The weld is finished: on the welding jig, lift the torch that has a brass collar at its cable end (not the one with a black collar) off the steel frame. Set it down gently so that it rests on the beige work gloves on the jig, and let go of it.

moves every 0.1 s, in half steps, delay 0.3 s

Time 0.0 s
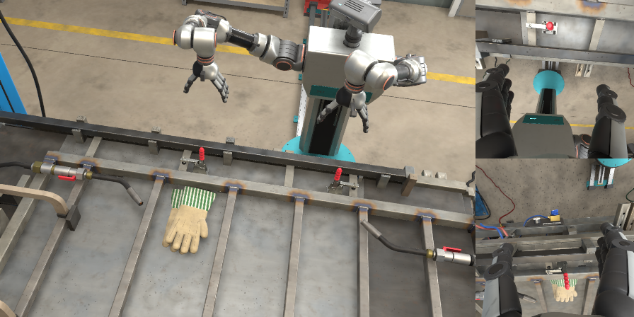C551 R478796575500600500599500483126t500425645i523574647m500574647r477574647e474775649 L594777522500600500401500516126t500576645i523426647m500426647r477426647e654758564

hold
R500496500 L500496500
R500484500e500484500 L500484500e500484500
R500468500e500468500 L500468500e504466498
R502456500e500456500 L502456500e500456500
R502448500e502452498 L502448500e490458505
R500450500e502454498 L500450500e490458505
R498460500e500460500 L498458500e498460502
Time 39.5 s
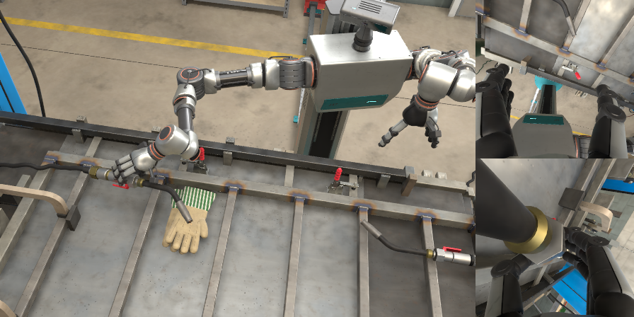C551 R412815489425564483447426459029t500475644i523510645m500522647r477519646e465793583 L629751478500600500401500486126t500576645i523426647m500426647r477426647e674732537

hold
hold
hold
R510490501
R522490499
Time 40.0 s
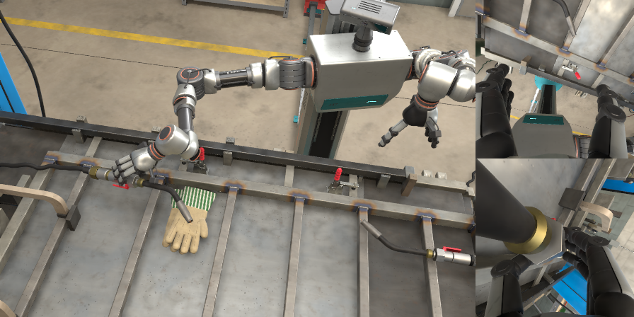C551 R412815489425564483447426459029t500475644i523509645m500522647r477519646e465793582 L629751478500600500401500486126t500576645i523426647m500426647r477426647e674732537

R536490496500504500500
R544490497
R546490497
R544490497498504498500
R544490495i500490497
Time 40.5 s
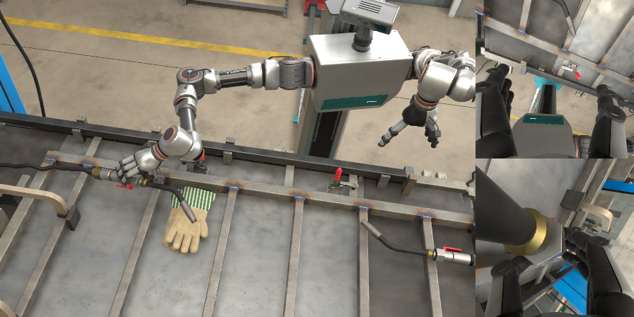C551 R418815488425564483447426459029t500475644i523509645m500522647r477518646e465793582 L629751478500600500401500486126t500576645i523426647m500426647r477426647e674732537

R545492493500506500500
R547492491
R549492491500506500500
R549492493500506500500
R550492493500506498500
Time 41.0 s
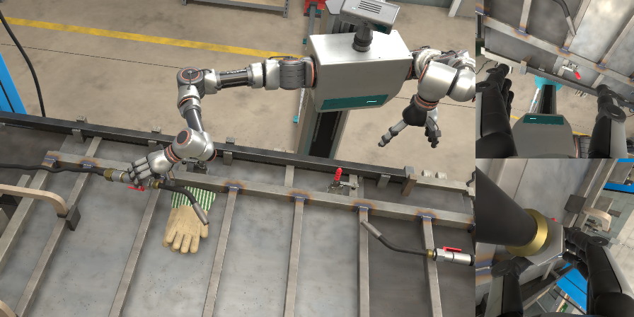C551 R428814486424563485446426460030t500475644i523509646m500522647r477518646e465791579 L629751478500600500401500486126t500576645i523426647m500426647r477426647e674732537

R553492491500506498500
R553492491500508500500
R551494491500508500500
R551494491500508500500
R551496489502508500500
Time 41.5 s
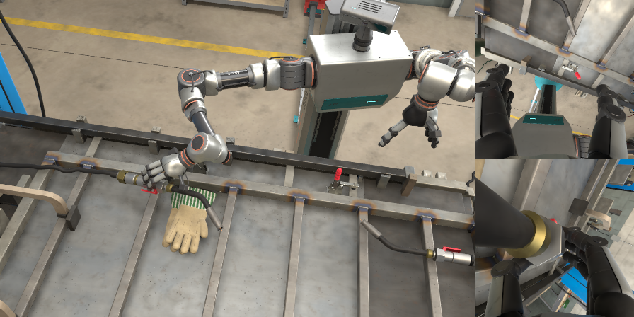C551 R440815483423563488445425462030t500475644i523509646m500522647r477518646e466788574 L629751478500600500401500486126t500576645i523426647m500426647r477426647e674732537

R551494487502510500500
R551492485500512500500e515472457
R551492483500512500500 Le500500500
R549494481500514500500i500491497m500479492r500495499e521470451
R547496481500514500500
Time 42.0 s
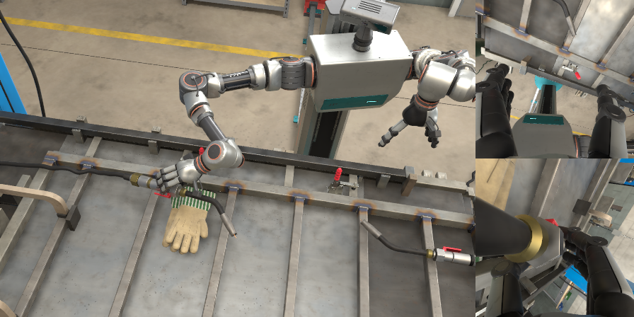C551 R450815480422562493444425465030t500475644i523509646m500522647r477518646e469784565 L629751478501600500401501486126t500576645i523426647m500426647r477426647e675731537

R547492481500516500500
R549494483500516500500
R547494483500516500500
R543494482500516500500i500491496m500478490r500498499
R539496482500516500500e533472454
